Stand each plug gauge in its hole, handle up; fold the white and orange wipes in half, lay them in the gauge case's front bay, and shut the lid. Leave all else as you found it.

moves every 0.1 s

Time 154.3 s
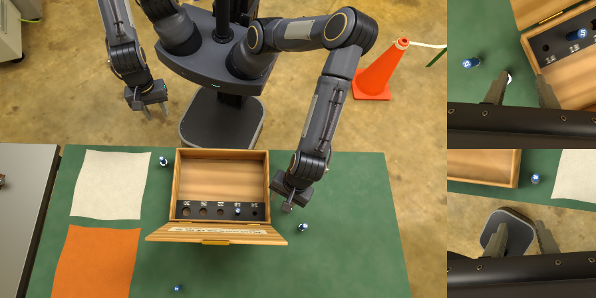C568 R448697357512598483403509479042e423602434 L545720293487597478415500553042e571623371

R497521484493482498500 L528517503498500501500
R498521484493482498500 L513517501
R498523484493482498500 L503511501499500500500
R498523485494482498500 L500503501
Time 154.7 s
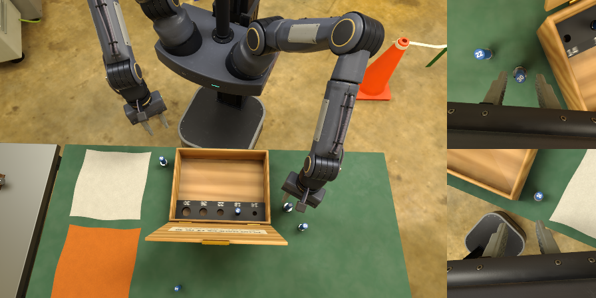C568 R447707350520596478411508455042e418607426 L553727293486596477415500553042e575626370

R497523485494482498500
R497523484493482498500
R497523483493482498500 L500499501
R498522483493482498500
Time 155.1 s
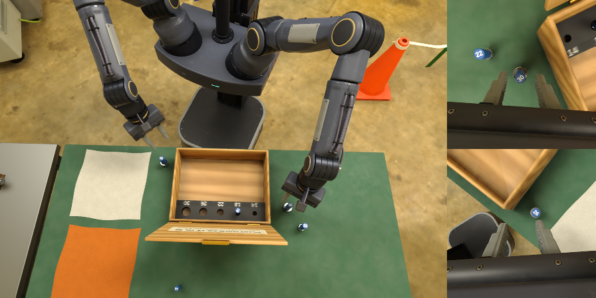C568 R446716343528593476426505433042e411616418 L553727293486596476415501553042e575625371

R499522482494482498500
R499520483494484498500
R499516487495488498500
R500510492496492499500
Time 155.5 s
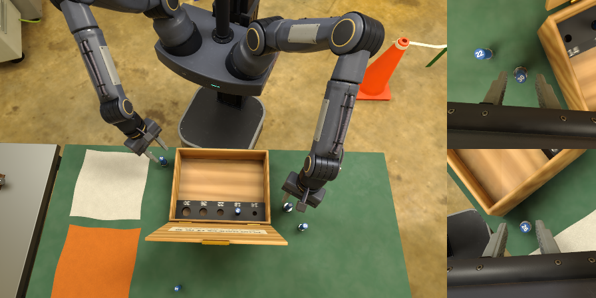C568 R445725336536590476444501417042e404627410 L553727293486596476415501553042e575625371

R500504497498496499500
hold
R499500501500500500500
hold
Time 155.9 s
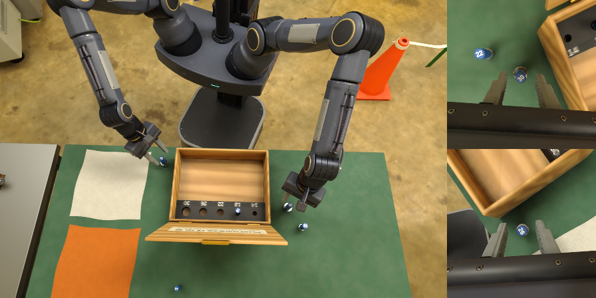C568 R446726335538590476447500415042e403629409 L553727293486596476415501553042e575625371

L499500501
L499507501
L498515501
L498523501
